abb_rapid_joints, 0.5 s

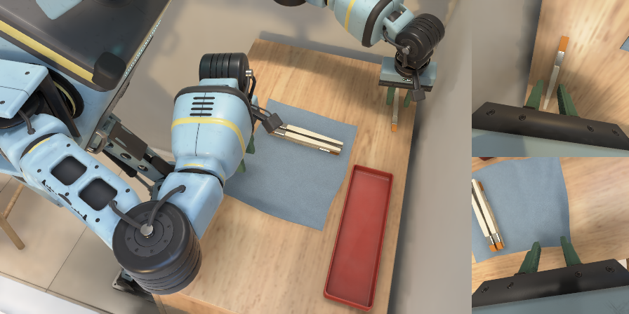R joints 123 31 -85 127 86 -96 102, 403 -96 80, 17 -2 -98, -12 -99 0, 40. L joints 121 13 -95 43 -97 88 -60, 699 209 23, 7 17 -98, -100 0 -7, 29. Torso joints 361. Base. Camera 537 -609 771, -17 58 -79, 96 27 -1
T_ROB_R: MoveAbsJ [123.2,31.2,-84.6,127.4,86.4,-96.3,102.4], vmax, fine, tool0;
T_ROB_R: g_MoveTo 39.8;
T_ROB_L: MoveAbsJ [120.7,13.1,-94.9,42.7,-96.8,88.5,-59.6], vmax, fine, tool0;
T_ROB_L: g_MoveTo 28.5;
Set_torso [361.1];
Set_base [0.0,0.0,0.0];

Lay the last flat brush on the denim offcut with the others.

T_ROB_L: MoveAbsJ [120.3,13.2,-95.0,42.8,-96.9,88.1,-59.5], vmax, fine, tool0;
